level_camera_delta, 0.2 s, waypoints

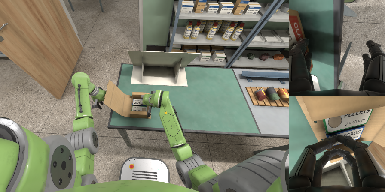R 5 698 395, -29 85 44, -94 -35 5, 0, tips 18 -4 144, 18 6 147, -18 5 147, -18 -5 147. L -221 713 380, 36 93 -2, -93 36 5, 126, tips 18 74 146, 18 -71 148, -18 -71 148, -18 74 147. Base. Head 4 58. Camera 1598, 0 85 53, 100 0 0

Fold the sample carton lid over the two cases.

R499507499499500500500t501508497i500481490m500482491r500518491 L505492501500500500500t500500500i500495498m500491496r500500500 B500500500
